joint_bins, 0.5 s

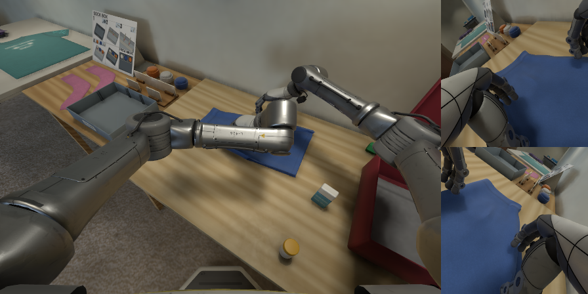R joints 57 43 -49 72 91 -60 -32, 759 -211 860, -4 6 -100, 49 87 3, 65, tips 12 10 134, 25 91 135, 6 92 135, -12 92 132. L joints 70 6 -77 88 40 -115 136, 610 -98 875, 7 -1 -100, -68 -74 -4, 65, tips 12 -10 134, 25 -91 135, 6 -92 135, -11 -92 131. Torso joints 713. Base. Head 0 50. Camera 133 -3 1407, 63 0 -77, 0 -100 0

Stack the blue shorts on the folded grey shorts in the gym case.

125 121 128 113 132 128 108 161 128 128 128 128 128 128 128 128 128 128 128 128 141 121 96 113 157 151 160 160 128 128 128 128 128 128 128 128 128 128 128 128 127 128 128 128 128 128
